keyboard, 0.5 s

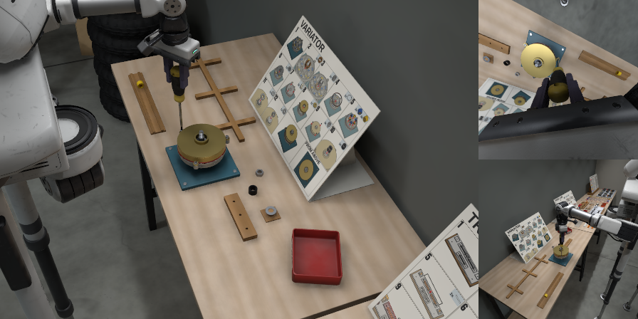R -129 896 1135, 0 100 0, -84 0 54, 31. Base. Camera 1982, 2 72 70, 100 -3 0

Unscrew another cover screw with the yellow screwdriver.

> d4 f1 s2 q62 x31
